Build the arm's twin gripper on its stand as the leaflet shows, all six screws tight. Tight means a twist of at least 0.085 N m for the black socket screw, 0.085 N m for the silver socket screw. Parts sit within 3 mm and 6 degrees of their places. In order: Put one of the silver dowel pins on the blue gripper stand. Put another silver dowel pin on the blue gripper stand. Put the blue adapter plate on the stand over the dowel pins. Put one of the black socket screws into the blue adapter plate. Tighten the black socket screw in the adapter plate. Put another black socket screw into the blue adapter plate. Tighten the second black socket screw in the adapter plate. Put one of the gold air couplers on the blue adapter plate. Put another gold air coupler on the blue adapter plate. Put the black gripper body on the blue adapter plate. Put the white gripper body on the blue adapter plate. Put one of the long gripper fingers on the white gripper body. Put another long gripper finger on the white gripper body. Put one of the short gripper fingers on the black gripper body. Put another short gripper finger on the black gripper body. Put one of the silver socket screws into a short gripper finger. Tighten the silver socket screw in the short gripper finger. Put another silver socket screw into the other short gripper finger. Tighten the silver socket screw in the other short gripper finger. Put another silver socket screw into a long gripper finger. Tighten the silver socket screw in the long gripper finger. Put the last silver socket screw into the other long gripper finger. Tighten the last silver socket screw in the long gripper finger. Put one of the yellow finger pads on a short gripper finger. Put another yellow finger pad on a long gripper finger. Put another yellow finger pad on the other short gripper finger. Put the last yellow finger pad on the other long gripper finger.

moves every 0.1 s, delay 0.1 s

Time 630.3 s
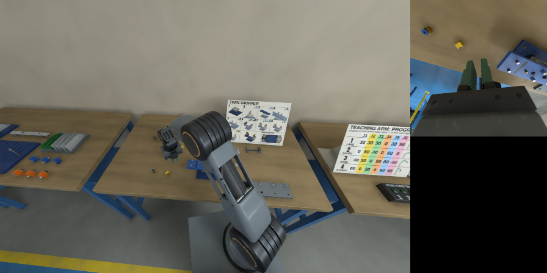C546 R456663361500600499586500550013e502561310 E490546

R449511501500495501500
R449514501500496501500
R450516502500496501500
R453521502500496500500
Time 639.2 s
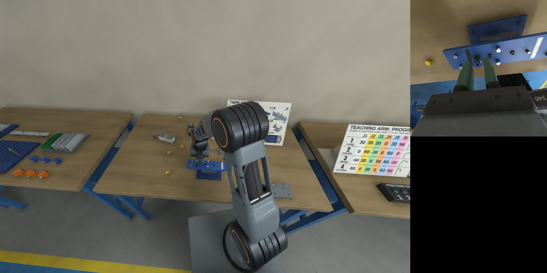C546 R496661362500600500600500494023e520551308 E490546

R534480535500501500500
R537484538500502500500
R538488539
R539490540500501499500
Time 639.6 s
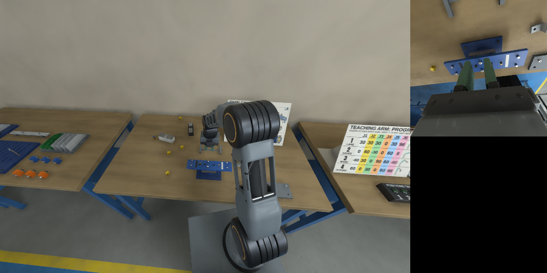C546 R510653376499600500600501492023e526551310 E490546

R539493540500502499500
R539494541
R539495540500502500500
R539495540500502500500
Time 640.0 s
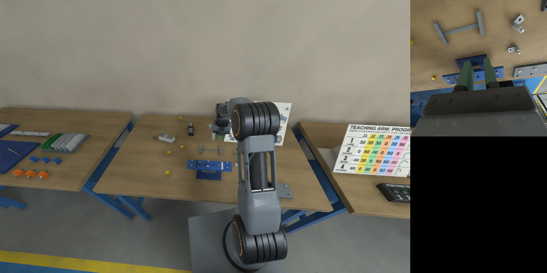C546 R526650393500600499599500490023e532557318 E490546

R540496541501502500500
R539497541501502500500
R538498540
R539498540500501499500
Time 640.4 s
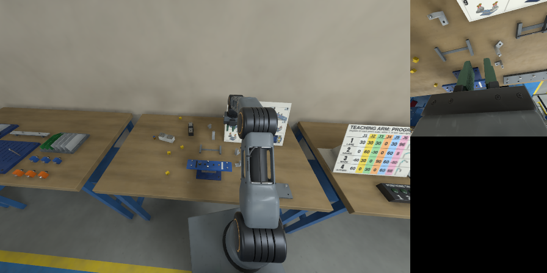C546 R543648410499600500599501487023e539568329 E490546

R535499536
R529499530500501500500
R517500519
R507500509
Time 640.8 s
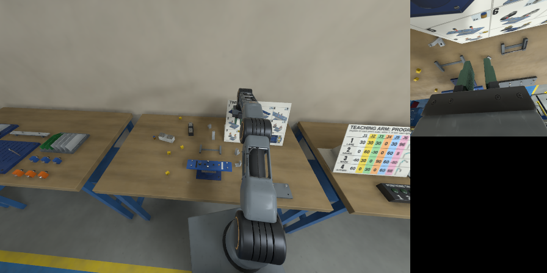C546 R556648424499600499599501486023e546586340 E490546

hold
hold
R499500500
R500500500 B502500503
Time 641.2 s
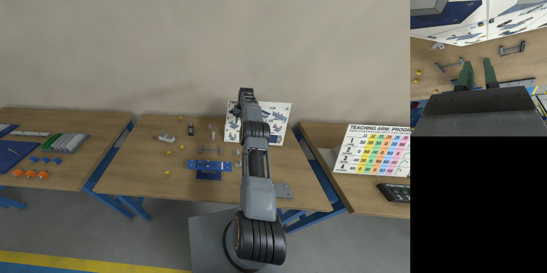C546 R557648425499600499599501486023e547591342 E490546

B505500511
B511500524
R498501500 B517501538
B522501551
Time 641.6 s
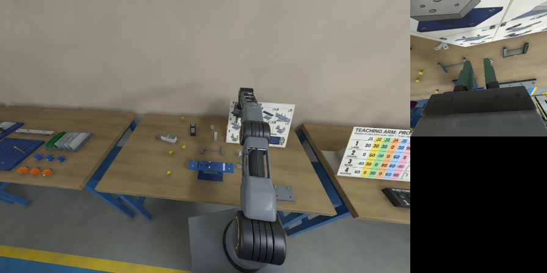C546 R557648425499600499599501486023e548591341 E490546

R498500501 B527502562
B531503572
R498501501 B535503581
B538504584
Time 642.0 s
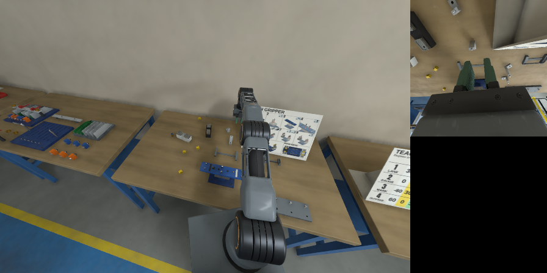C546 R557648425499600499599501486023e549591339 E490546

B540504587
B541505590
R499500500 B541505587
B541505584
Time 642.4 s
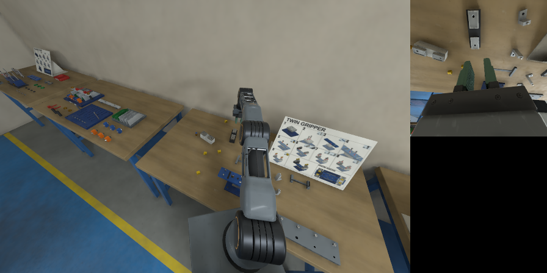C546 R556648425499600499599501486023e550591339 E490546

B538504576
B536504571
B531504563
R501499499 B527503553
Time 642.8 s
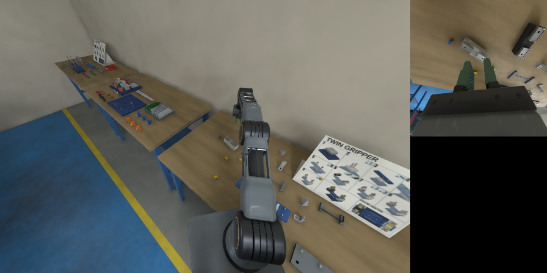C546 R556648425499600499599500486023e549591340 E490546

B523503542
R502500500 B518502530
B511502520
B505502509
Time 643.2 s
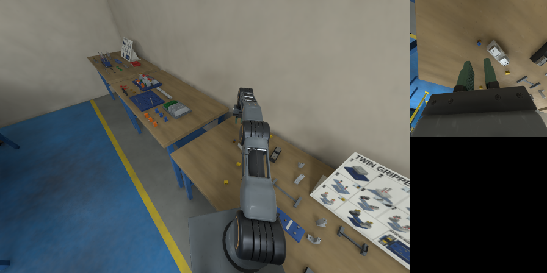C546 R557648425500600499599500486023e548591341 E490546

R502499499
hold
hold
hold
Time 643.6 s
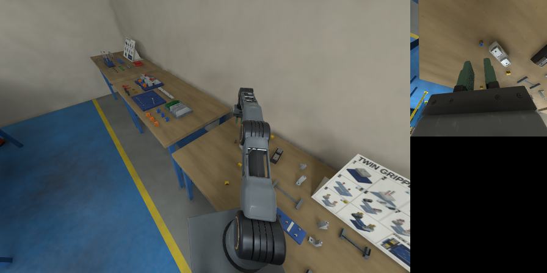C546 R557648425499600499599501486023e547591342 E490546

R500500500500500500516 B500500500
hold
hold
hold
hold
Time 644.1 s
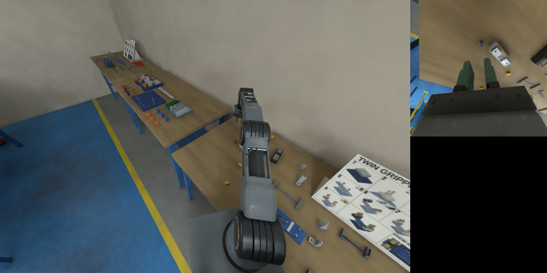C546 R557648425499600499599501486028e547591342 E490546

hold
R500505500
R501518500
R502532499
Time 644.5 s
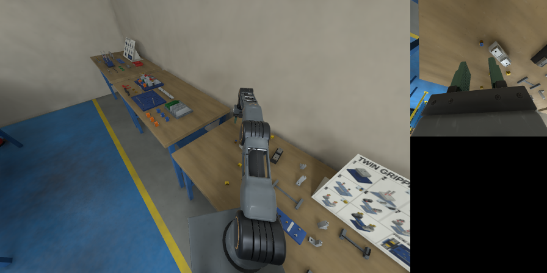C546 R557648425499600499599501486039e547591342 E490546

R502542499
R502545499
R502548499
R503544500501501500500
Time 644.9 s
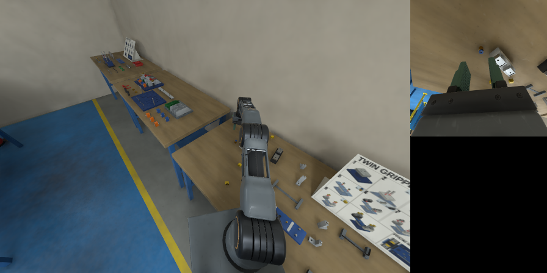C546 R558664425499600499599501486039e548596343 E490546

R502536500
R501523500
R500510500
hold
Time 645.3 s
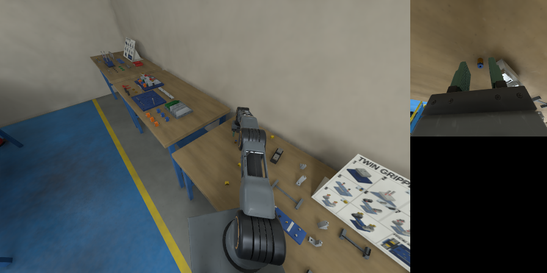C546 R559679425499600500599501485039e548603345 E490546

R500499500
hold
R499502497500495500500
R498506490500484500500
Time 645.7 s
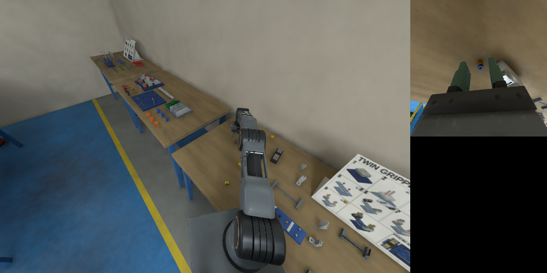C546 R559680424499600500599501485039e548604345 E490546

R497510486500477500500
R498512487500477500500
R499515491500483500500
R499517496500491500500
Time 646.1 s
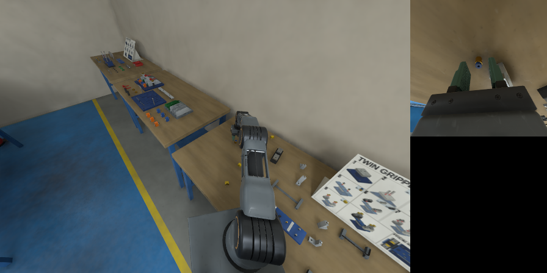C546 R558684420499600500599501512039e548598344 E490546

R500516498
R500509500
hold
hold
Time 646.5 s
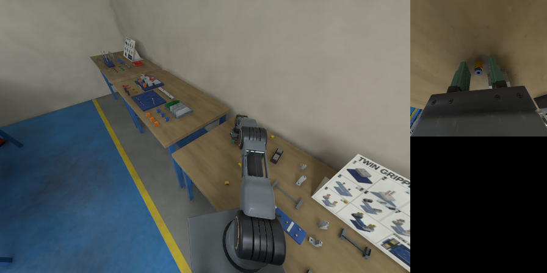C546 R558690419499600500598501520039e548601344 E490546

R500500500500500499461
hold
R500500500500500500500
hold
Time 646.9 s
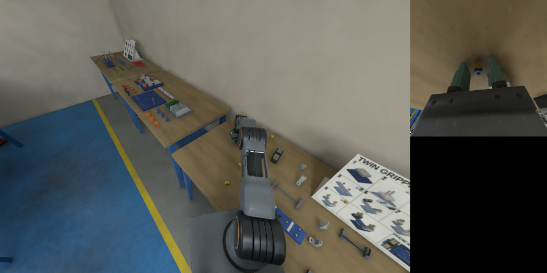C546 R558690419500600500598500520039e548601344 E490546

R500500500
hold
hold
hold
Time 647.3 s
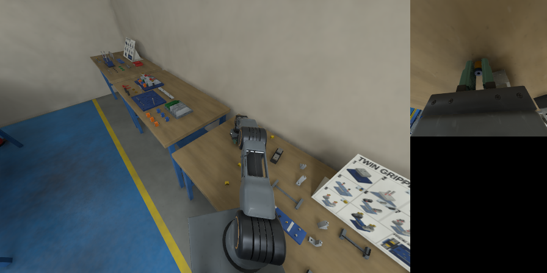C546 R558690419500600500598500520015e548601344 E490546

R500499500
R498490497500501500500
R496479492500502500500
R491472478500505500500
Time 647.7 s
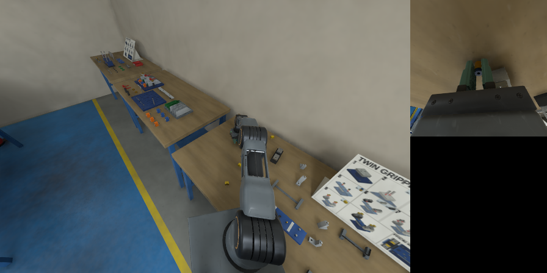C546 R557687418500600500598500519015e548599344 E490546

R486472464500508500500
R484475453500510500500
R485479448499511500500
R488482446499513500500
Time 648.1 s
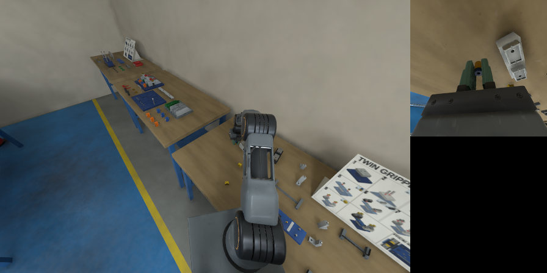C546 R552676402500600501600500507015e545578336 E490546

R491483445499514500500
R496485445500515500500
R500486443500515500500
R505487444499515501500
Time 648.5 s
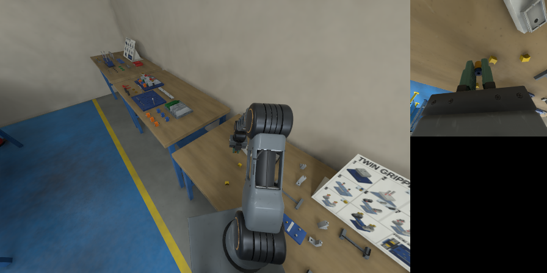C546 R549669380500600501599500487015e543560322 E490546

R509488444499515501500
R514489445500514500500
R518490446500513500500
R522490447499513500500
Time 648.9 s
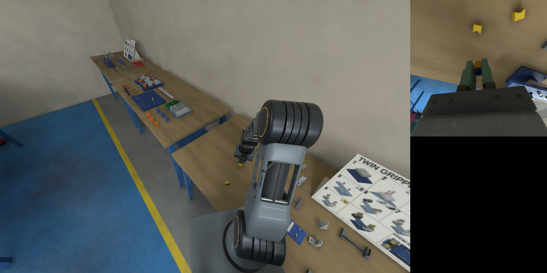C546 R553664356500600501594501467015e544548306 E490546

R525491449499511500500
R524493457499508499500
R521495467499506499500
R514497481
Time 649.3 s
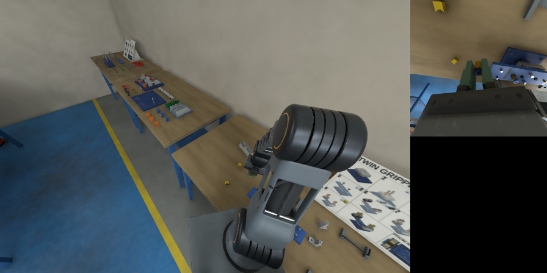C546 R563661337500600501589500454015e545542291 E490546

R506499493500501500500
hold
hold
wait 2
B498500497
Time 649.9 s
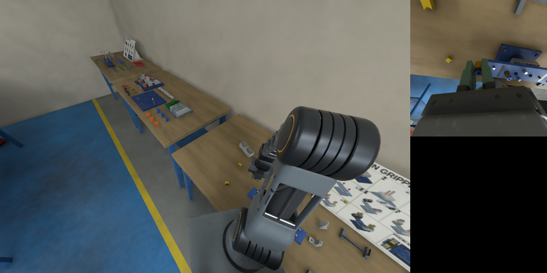C546 R565660333500600501588500452015e546541287 E490546

B491500486
B480501470
B469501453
B460502442
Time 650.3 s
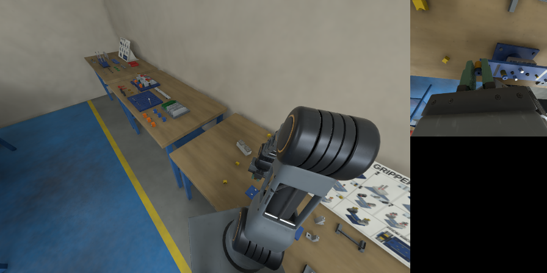C546 R565660333500600501588500452015e546541287 E490546

B456502435
R501500500 B454503431
B457502436
R500500500 B463502448
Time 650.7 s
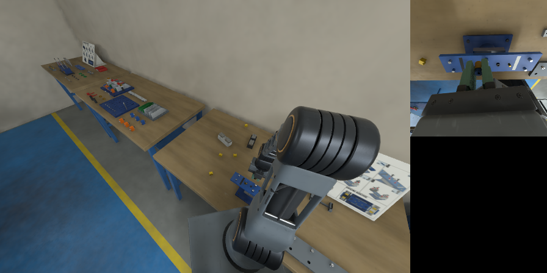C546 R565660334500600501588500452015e546541287 E490546

B472501461
B484500477
R499500502
hold
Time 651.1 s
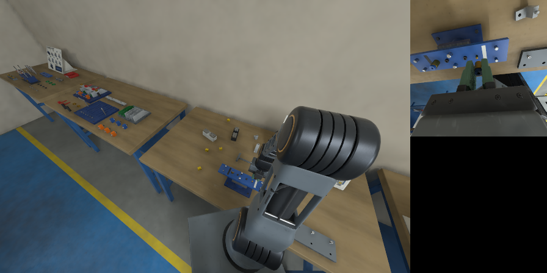C546 R565660334500600502588501452015e545541288 E490546

hold
R500500499
hold
hold
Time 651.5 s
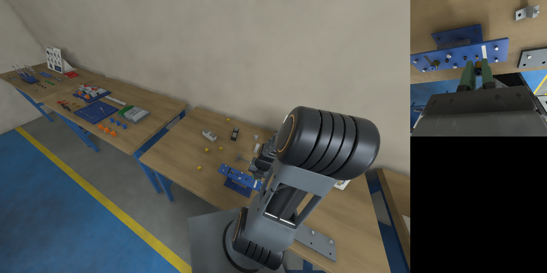C546 R565660334500600501588500452015e546541288 E490546

hold
R497505500 B500500500
R495511499499500500500
R495513499
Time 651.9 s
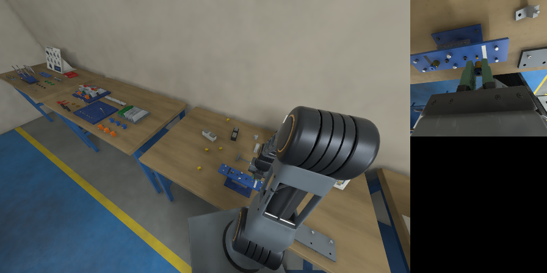C546 R565661334500600501588500452015e546541288 E490546

R498510500
R499505500
R500502500
hold
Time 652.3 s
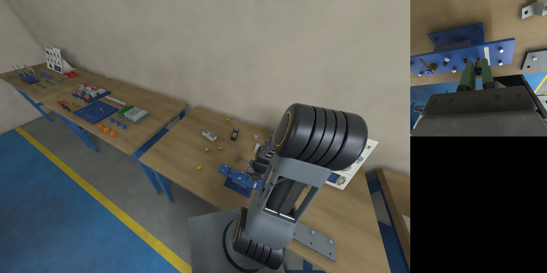C546 R563665333500600500588500452015e547543292 E490546

hold
R500502500
R501505500500499500500
R501507501
R500507501
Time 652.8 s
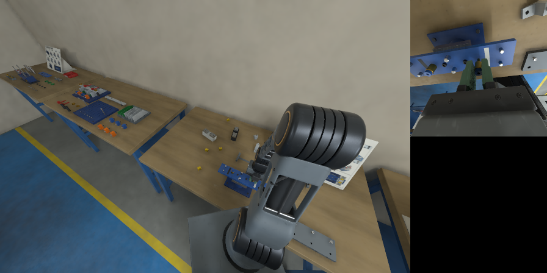C546 R563666333500600500588500453015e548543293 E490546

R500508500
R501509500
R500506500
hold
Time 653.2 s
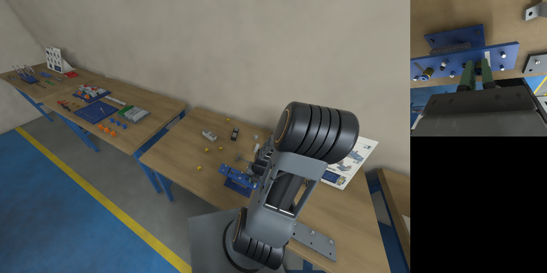C546 R563670333500600500588500453015e549545296 E490546

R501502500
hold
hold
R501505500
R501508500
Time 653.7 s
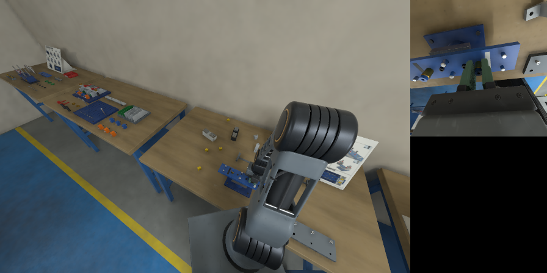C546 R563670333500600500588500453015e549545297 E490546

hold
hold
hold
R501507500500500500510
R501507500500500500508
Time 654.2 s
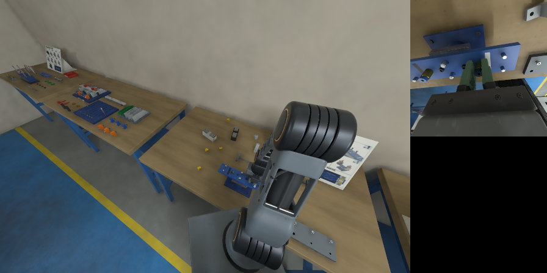C546 R564670334500600501588500453015e549545297 E490546

hold
hold
R499497500500500500500
R499487500
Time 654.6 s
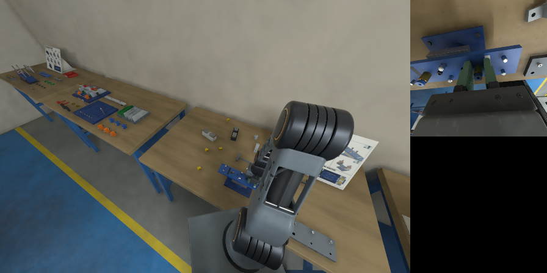C546 R564672333500600501588500453023e550546299 E490546

R500478501
R499473504
R496475511500499500500
R490481527499497500500
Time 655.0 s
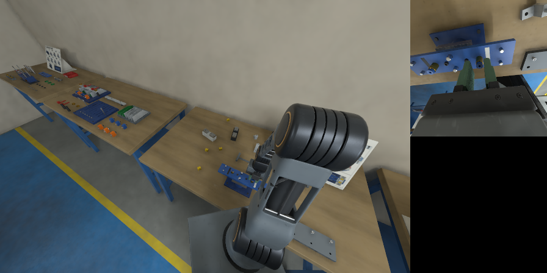C546 R563663335500600501588500453023e547543292 E490546

R485488540499496500500
R482496548500496500500
R480501551500495501500
R480504552500494501500
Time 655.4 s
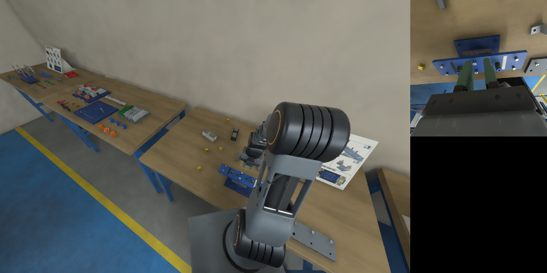C546 R557659351500600500591500458023e544544296 E490546

R480506552500493500500
R481508552501493500500
R480510552501493500500
R481510551501493501500
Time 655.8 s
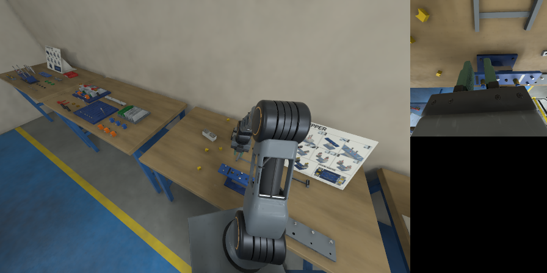C546 R549662373500600500594500467023e543551311 E490546

R481511551500493501500
R481512551500493500500
R481512551501494500500
R481512552501494500500
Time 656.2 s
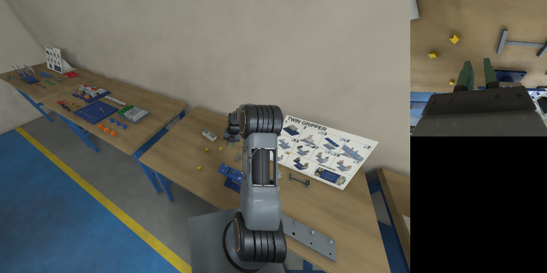C546 R540666394500600499597500477023e539563325 E490546

R481513551501494500500
R481514551501494500500
R482514549501495501500
R485512542500497501500
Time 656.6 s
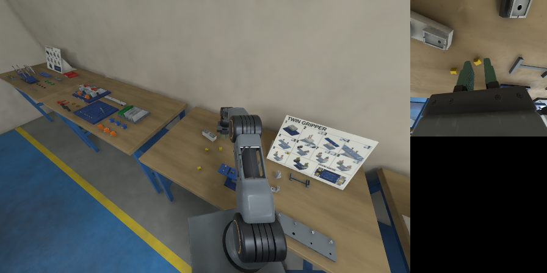C546 R532671416500600499599500485023e535581338 E490546

R489510531500498500500
R494506517
hold
hold
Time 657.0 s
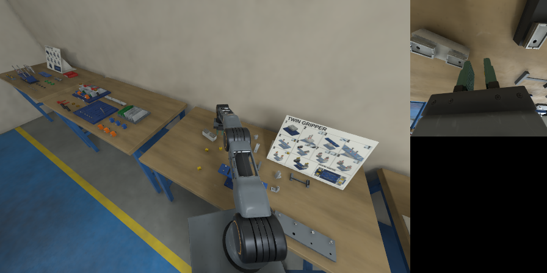C546 R528675426500600499599500487023e533602345 E490546

R501500500
B501500499
B507500489
B517500472
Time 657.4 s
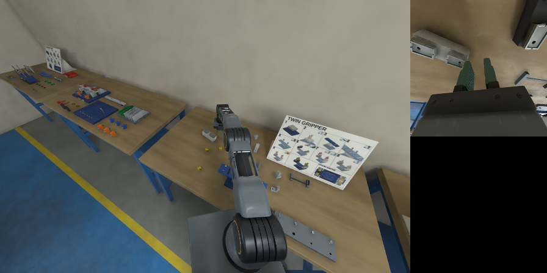C546 R528675427500600499599500487023e533602345 E490546

R502501502 B527499454
B531498445
B529499450
B520499467
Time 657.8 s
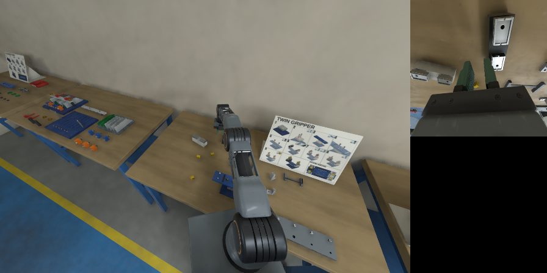C546 R529675426500600499599500487023e532602343 E490546

hold
R498499498
hold
hold
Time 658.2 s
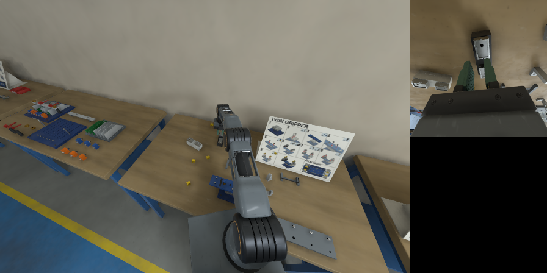C546 R528675427500600499599500487023e533602346 E490546

hold
hold
hold
hold
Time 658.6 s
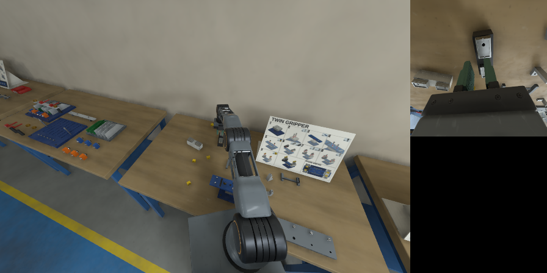C546 R528675426500600499599500487023e533602345 E490546

R500500500500500500540
hold
hold
hold
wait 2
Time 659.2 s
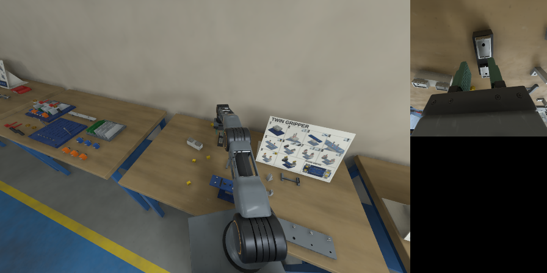C546 R528675426500600499599500487041e533602345 E490546

hold
hold
hold
hold
R501501499
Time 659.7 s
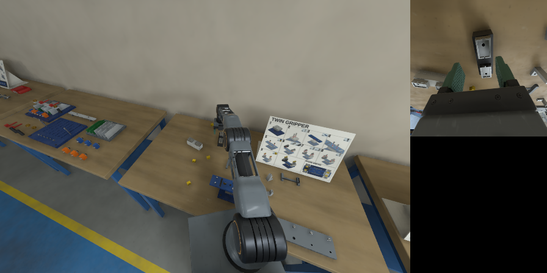C546 R528675426500600499599500487063e533602345 E490546

R505507494500503500500
R508513490500505500500
R506515492500504500500
R503515496500502500500
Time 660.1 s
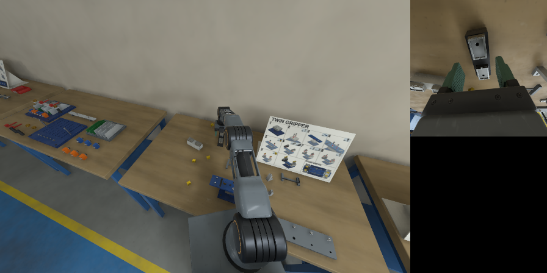C546 R530678424500600499599500483063e534600345 E490546

R501516499
R501517500
R500517500
R500514500
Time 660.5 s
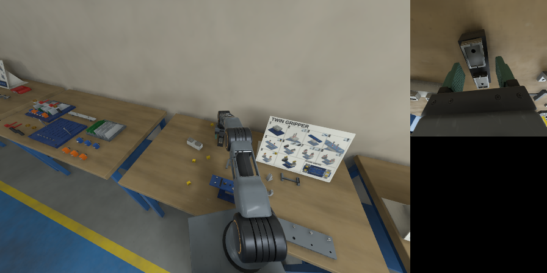C546 R531685423500600499598500482063e534602345 E490546

R500509500
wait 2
R500499500500500500460
R500500500500500500460
R500500500500500500460
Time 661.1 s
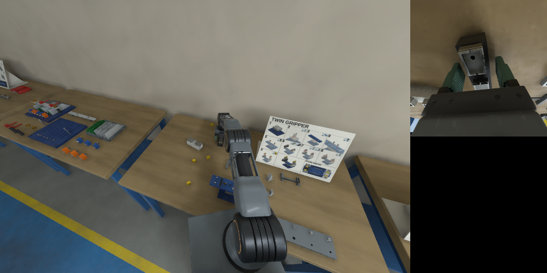C546 R531688423500600499598500482063e534605346 E490546

hold
R500500500500500500460
R500500500500500500460
R499500500500500500460
